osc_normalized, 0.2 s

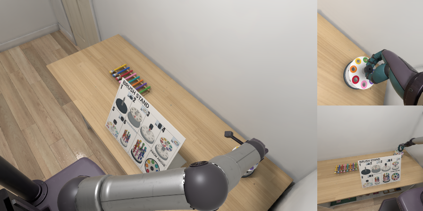R 683 -180 945, 0 0 -100, 99 11 0, 19, tips 12 29 124, 24 63 125, 6 62 125, -10 41 57, -22 41 52. Base. Camera 114 -273 1836, 39 48 -79, 78 -63 0

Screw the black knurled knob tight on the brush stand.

[-0.001, -0.002, -0.002, 0.004, 0.000, -0.445, 0.93, 0.007, -0.004, -0.001, 0.000, 0.000, 0.000, 0.000, -0.009, -0.003, -0.006, 0.007, -0.006, 0.000, 0.000, 0.000, 0.000, 0.000, 0.000]
